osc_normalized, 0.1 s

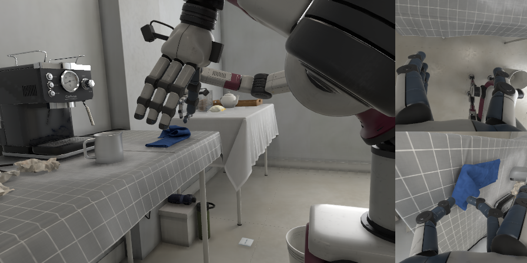R 765 -237 828, 1 58 -81, 1 81 58, 22, tips 0 -21 145, 23 102 129, 0 19 146, -23 102 130. L 479 380 910, 34 0 -94, 0 -100 0, 126, tips 0 76 145, 23 -74 147, 0 -74 147, -23 -74 147. Camera 245 823 948, 39 -91 -16, -92 -39 -5

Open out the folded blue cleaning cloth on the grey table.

[-0.003, 0.036, 0.063, -0.059, -0.003, -0.083, 0.65, 0.000, 0.000, 0.000, 0.000, 0.000, 0.000, 0.000, 0.000, 0.000, 0.000, 0.000, 0.000, 0.000, 0.000, 0.000, 0.000, 0.000, 0.000, -1.00, 0.000, 0.000, 0.000, 0.000, 0.000, 0.000, 0.000, 0.000, 0.000, 0.000, 0.000, 0.000]
